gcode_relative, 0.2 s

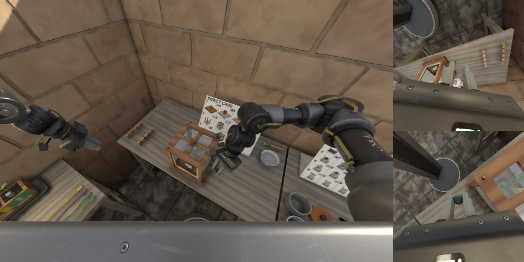R 347 -89 268, -21 31 -93, 82 57 0, 21. L 434 445 330, 13 -29 -95, 91 42 0, 20. Base. Head 0 52. Camera 125 0 830, 62 0 -79, 0 -100 0

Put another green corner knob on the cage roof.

T1 G91 G1 X15.6 Y33.8 Z17.9 A-0.1 B0.0 C-2.9 S8.7
